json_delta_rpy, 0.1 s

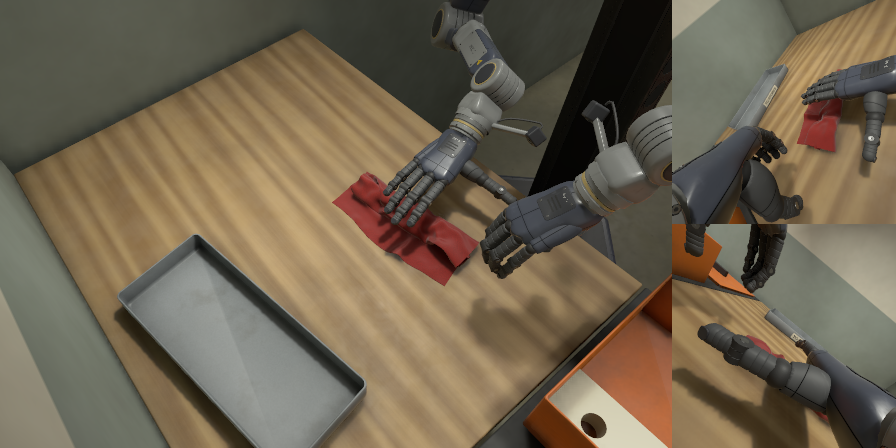R 488 36 826, 39 8 -92, 90 18 40, 96, tips 123 19 41, 26 143 96, 4 154 102, -18 145 97, -40 123 85. L 491 211 921, -1 0 -100, -87 50 0, 62, tips 15 -9 124, 21 -85 126, 4 -85 125, -13 -86 121, -28 -88 109. Base. Camera 927 405 1574, -32 -49 -81, -80 60 -5

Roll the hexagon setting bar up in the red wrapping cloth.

{"right": {"position": {"x": -5.8, "y": -0.2, "z": -0.3}}, "left": {"position": {"x": -0.4, "y": -0.1, "z": 0.2}}}
